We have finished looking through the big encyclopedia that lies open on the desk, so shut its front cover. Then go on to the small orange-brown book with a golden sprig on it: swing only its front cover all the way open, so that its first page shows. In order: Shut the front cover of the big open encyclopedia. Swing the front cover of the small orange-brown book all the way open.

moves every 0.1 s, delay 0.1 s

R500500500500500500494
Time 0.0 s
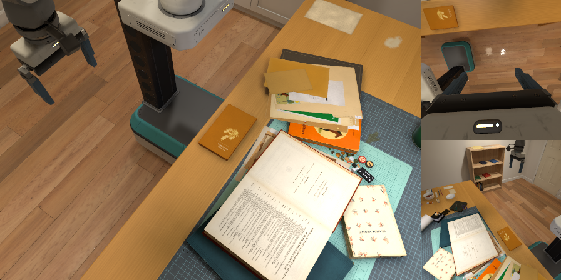C560 R429628358500600500444500417110e459552444

R514504495498495499500
R534510488496488497489
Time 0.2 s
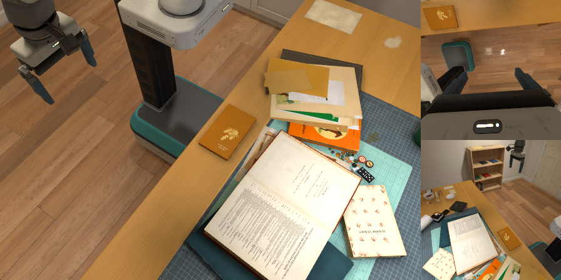C560 R430628357501600499446500416104e459552444

R551514483494483496500
R557515483493482495494
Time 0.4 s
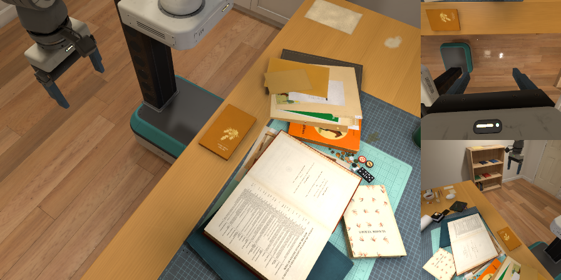C560 R440631354504600496456498410098e462552444

R557514486493482495500
R558513489493482495493
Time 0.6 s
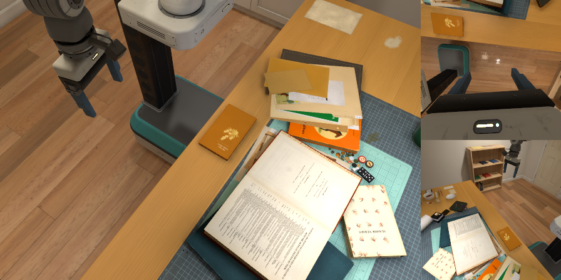C560 R451634351508599492467495406092e465551444

R559513491493482496500
R559513493493483496494
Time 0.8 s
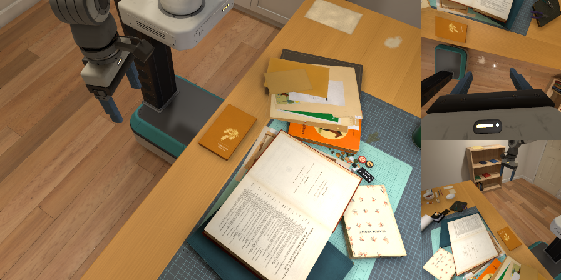C560 R463637349512599488479491403085e468551444

R559513496492483496500
R559513498492483496493
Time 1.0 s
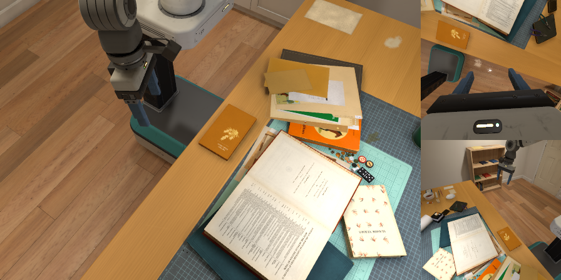C560 R475640348516598485490486401079e472551444

R559513502492483496500
R559512504492483496493
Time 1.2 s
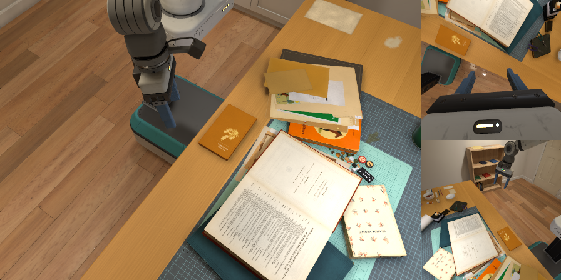C560 R487642348520596482502481402072e475550445

R558512507492484496500
R558512510492484497494
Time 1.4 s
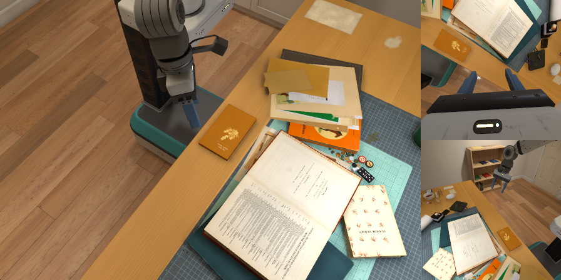C560 R498645350524595479512476404065e478550446

R557512513492484498500
R556512516492484498500
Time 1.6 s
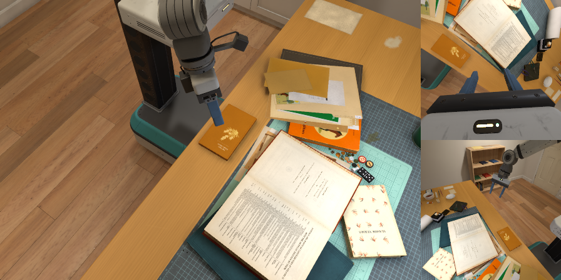C560 R513648353529593476525469408059e481549447

R555512519492484498500
R554512521492485498500
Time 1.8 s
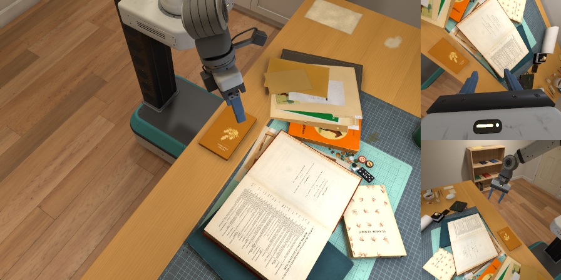C560 R521650356532592475532465412059e485549449

R552512524491485499500
R551513527491485500500
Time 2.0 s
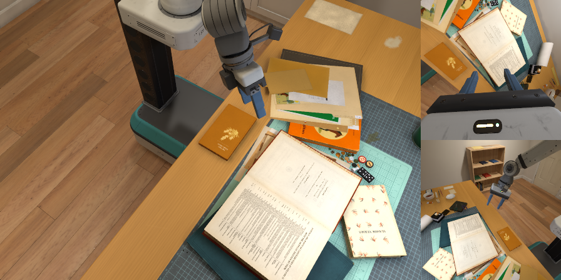C560 R531653360535590473541460418059e488549450

R548513531491484500500
R546514534491485501500
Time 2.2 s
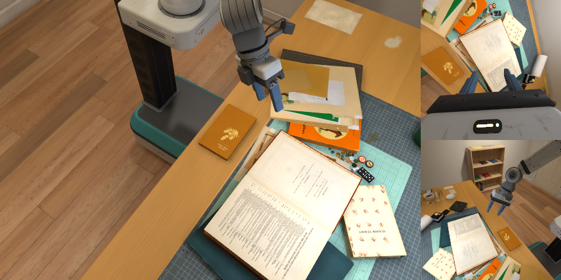C560 R541655366537588471549455426059e491548452

R533510527493489501500
R517505514496494501500
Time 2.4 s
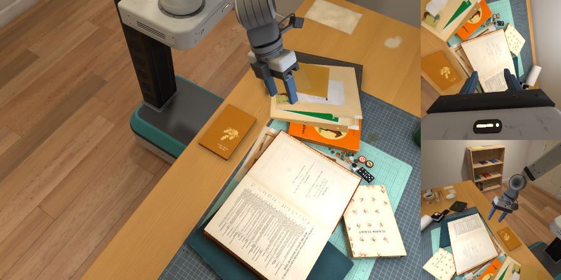C560 R549658373539587470556451433059e493548455

hold
hold
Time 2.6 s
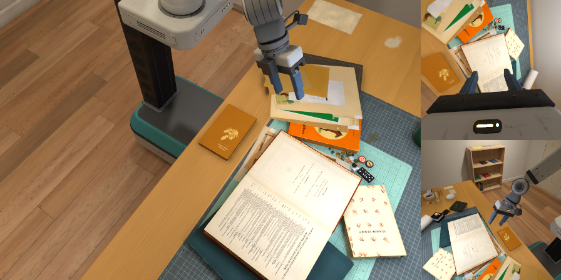C560 R550658373539587469558451435059e494548455

hold
hold
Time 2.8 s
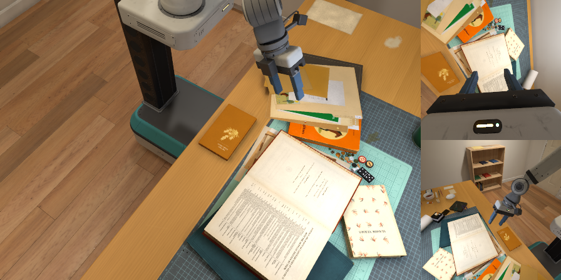C560 R550658373539587469557451435059e494548455

R500503500
R500507500e500508500
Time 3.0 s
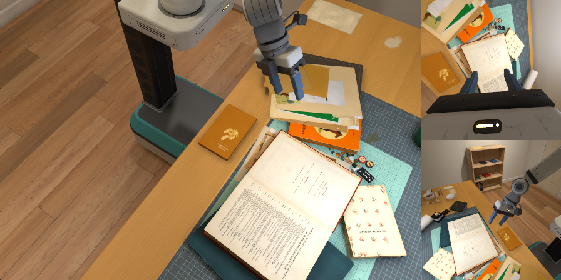C560 R550658373539587469557451434059e494548455

R500513500e499514501
R500518500e499520501
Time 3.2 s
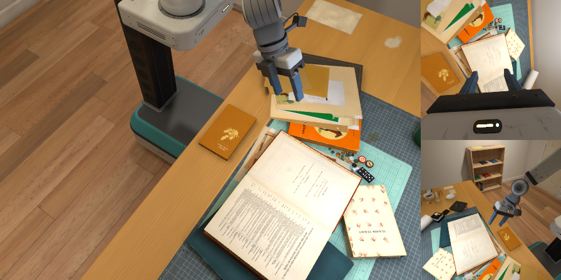C560 R550661373539587469557451434059e494551455

R500522500e500522499
R500528500e501524497
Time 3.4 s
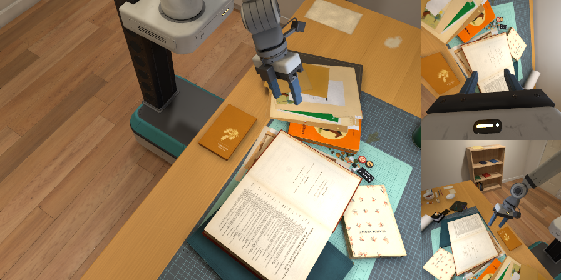C560 R550667373539587469557451434059e494555455

R500528500e501524497
R499524500e500523499
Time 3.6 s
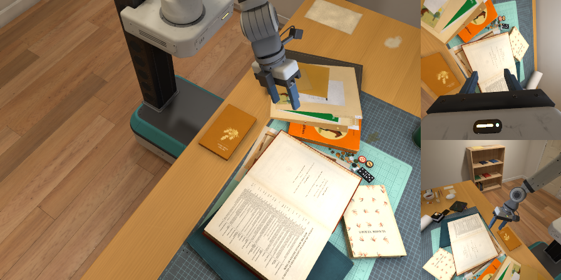C560 R550671373539587469557451434059e494560454

R499521501e499522501
R500522501e499522500
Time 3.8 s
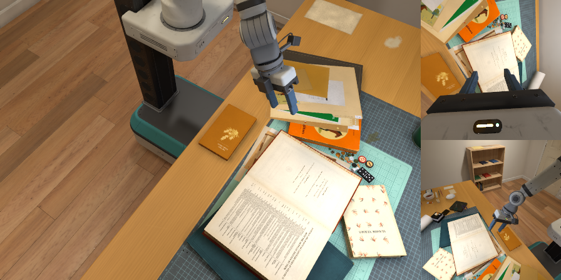C560 R550676373539587469557451434059e494564454

R500523500e500523499
R500524500e500523499
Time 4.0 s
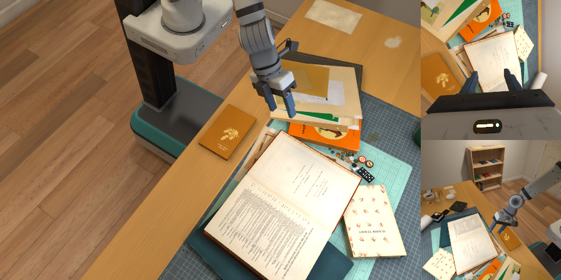C560 R550680373539587469557451434059e494569454

R500522500e500523500
R500522500e500523500
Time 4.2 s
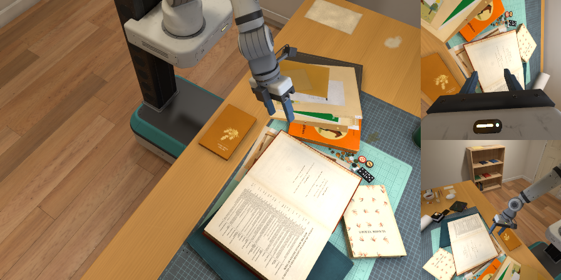C560 R550686373539587469557451434059e494573454

R500521500e499522501
R500522500e500522500
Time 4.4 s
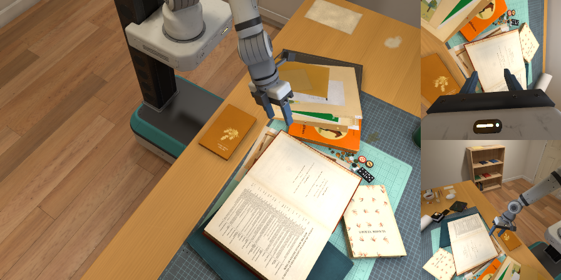C560 R550689373539587469557451434059e494578454

R500521500e500522500
R500522500e500522500
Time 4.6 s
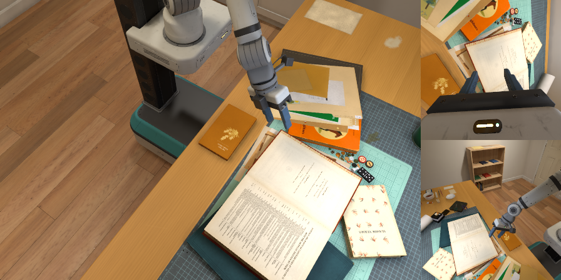C560 R550694373539587469557451434059e494582454

R500522500e499522500
R500521500e499522500
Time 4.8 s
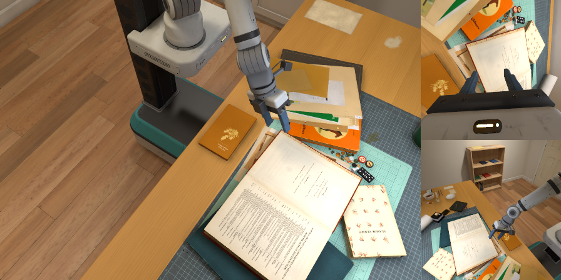C560 R550698373539587469557451434059e494587454

R500522500e500522500
R500522500e500522500
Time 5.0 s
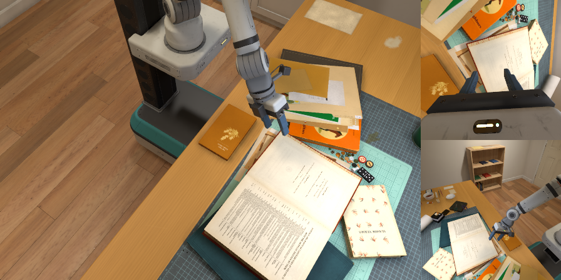C560 R550702373539587469557451434059e494591454

R500522501e500522500
R500521500e500522500
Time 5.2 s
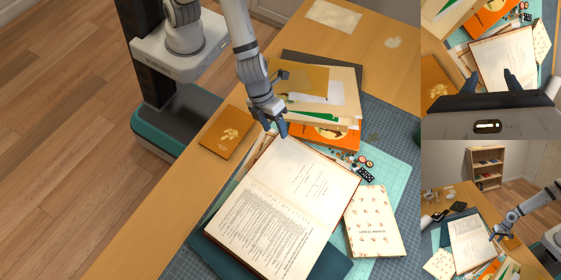C560 R550707373539587469557451434059e494595454

R500520500e499522501
R499518500e498522502
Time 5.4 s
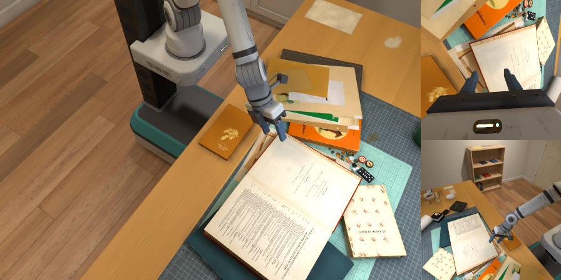C560 R550711373539587469557451434059e494600454

R500513500e498518503
R500507500e499510502
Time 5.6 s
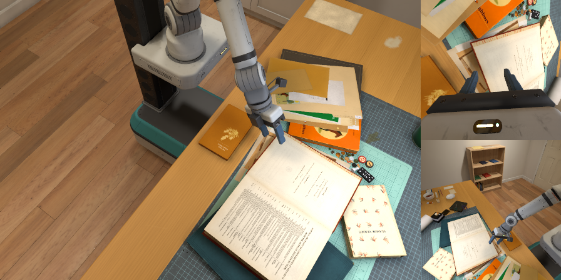C560 R550714373539587470557451434059e494604455

hold
hold
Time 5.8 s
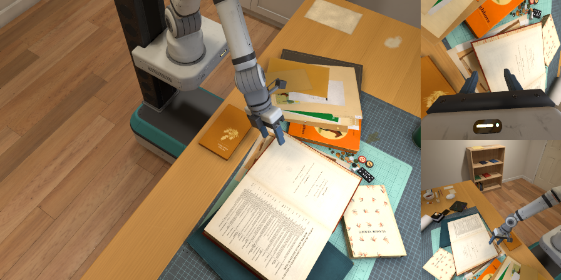C560 R550715373539587469557451434059e494605455

R500511501
R500522501
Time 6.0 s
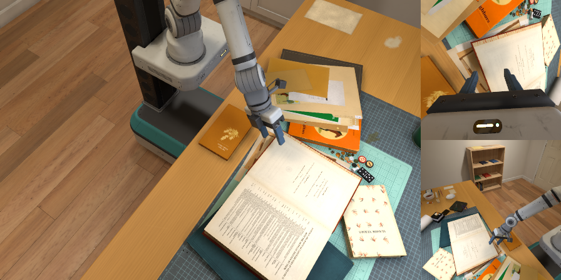C560 R550716373539587469557451435059e494605454

R504525498
R507518495
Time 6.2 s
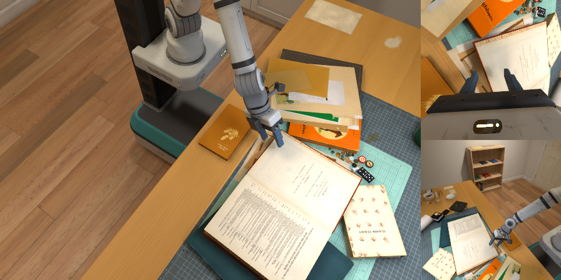C560 R550721373539587470557451434059e496606451

R509510494
R508502494501501499500
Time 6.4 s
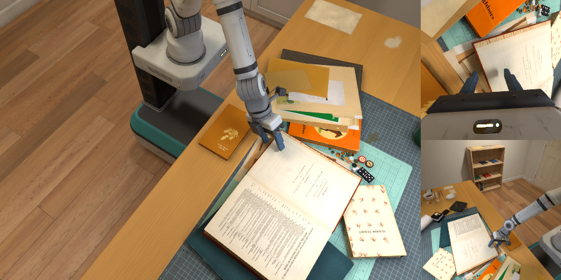C560 R552724372539587470557451434059e497608449

R505492496502505498500
R501482498504510496500
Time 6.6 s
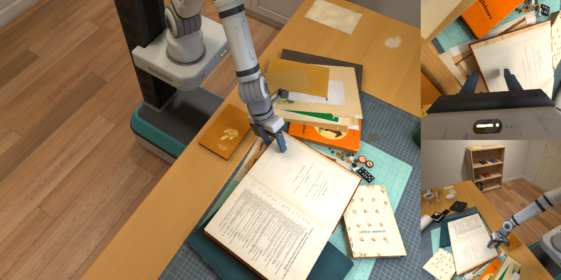C560 R554722371539587470554451431060e498608449

R496471499507515495500
R493463497509519493496
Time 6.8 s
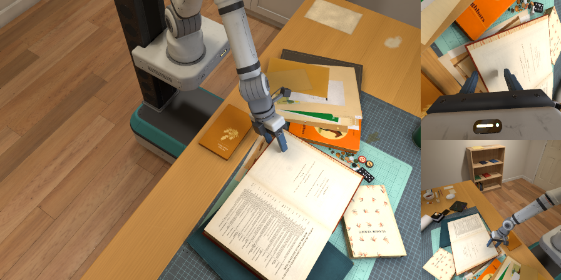C560 R553716371539587470544454423060e496607451

R489458494510523492500
R486456491511525491489
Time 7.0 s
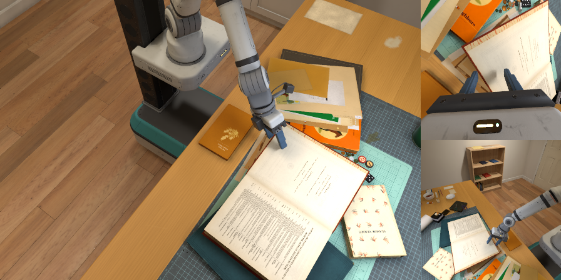C560 R551710370540587470532456416058e493604455

R482457488511526491500
R480459483511526491491
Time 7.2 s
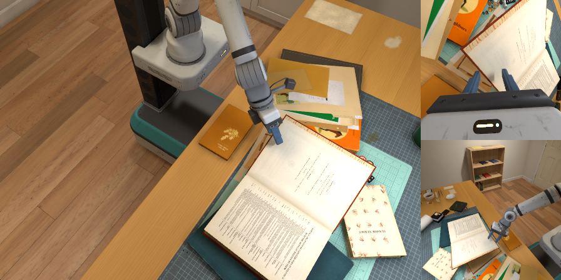C560 R548701368540587470514462409049e490603458

R478464481511526491500
R477467478511526491490
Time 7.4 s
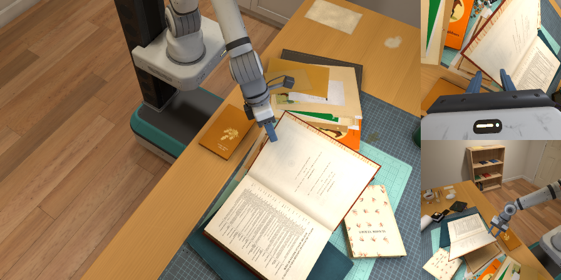C560 R543693365539587470496469405041e488602460

R475471477511526491500
R475475474511526490490
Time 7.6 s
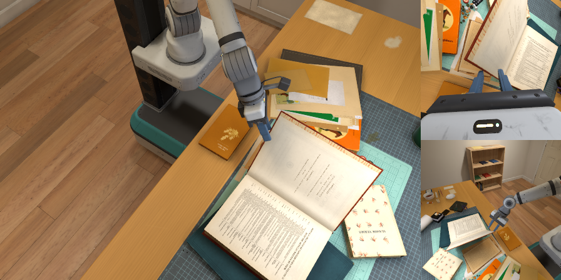C560 R538687361539587470478477405031e486602460

R476481472511526490500
R478485469512526491496
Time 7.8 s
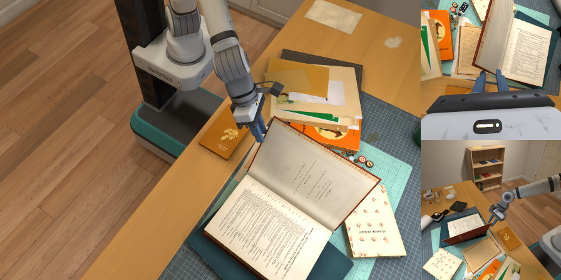C560 R533683355540586470460487409022e485602458

R480491468512526492500
R481496466511526491508
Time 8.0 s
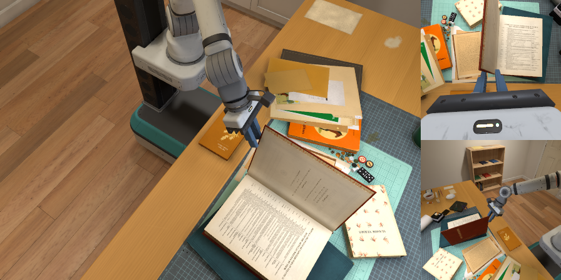C560 R528681347539587470440500420019e484604453

R481502465511525491500
R480507463511525491517
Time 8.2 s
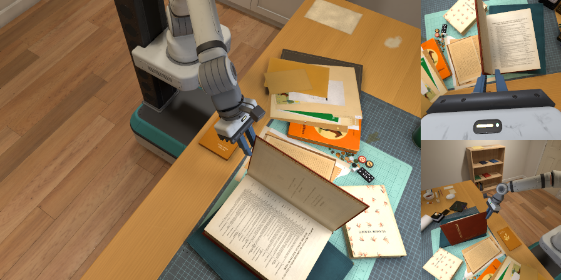C560 R526681342540587470430507429024e484606448

R479513462511525491500
R479517462511525491511
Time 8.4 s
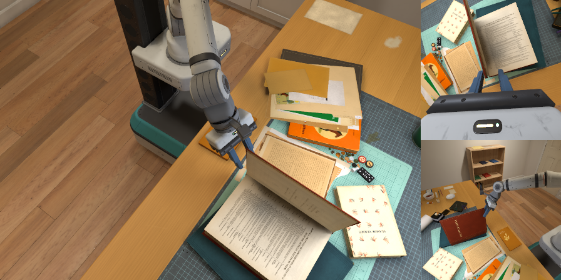C560 R521683335540587470420517443036e483609441

R479522463511525491500
R481526466511525491508
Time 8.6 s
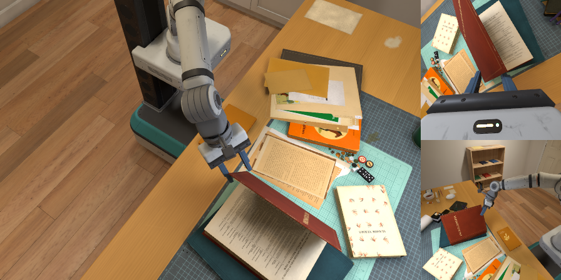C560 R517687327540587470412526459044e482614434

R484529471511525491500
R485531475511525491504
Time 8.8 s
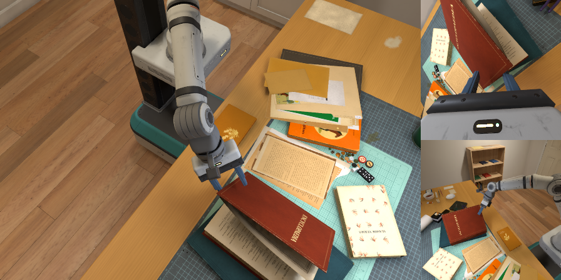C560 R514693321540587470409534478052e481618428

R488533479511524492500
R491532483510523493500
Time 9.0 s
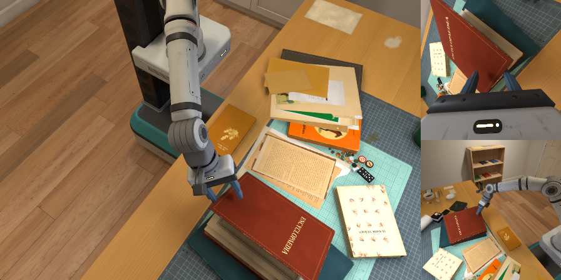C560 R511700316540587470409541496056e480623423

R493527488508520493500
R494522492507517494503
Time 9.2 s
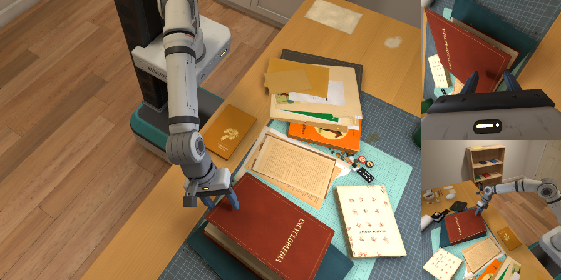C560 R510706314540587470411545512056e480626420

R494515494507516494500
R494510495507516494500
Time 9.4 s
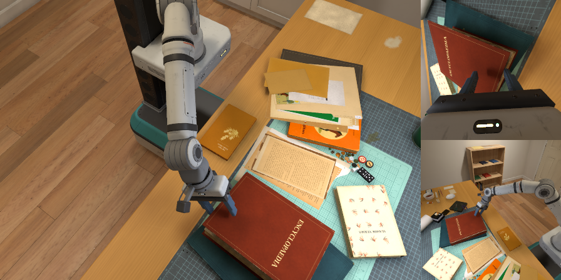C560 R509709312540587470415547524059e480628418

R492506498505513496500
R492505501504509497500
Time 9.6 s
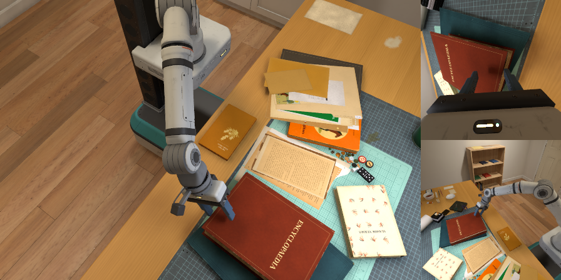C560 R507711312540586470420549534059e479628417

R493507503
R494510504
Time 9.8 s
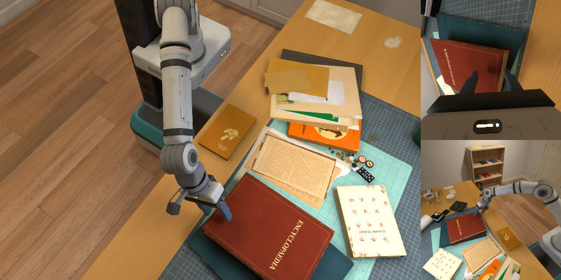C560 R506712312540586470422550539059e478628417

R496513503
R497515502
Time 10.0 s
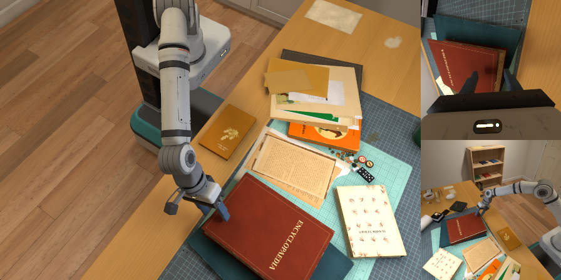C560 R505714313540586470422550538059e478629417

R499513501
R500508501
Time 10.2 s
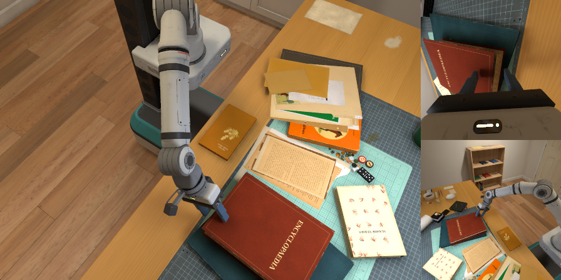C560 R504717313540587470422549538059e478629416

R500503500
R500501500
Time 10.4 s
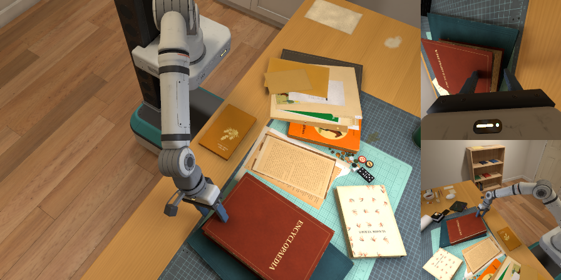C560 R504718313540587470422549538059e478630416

hold
hold
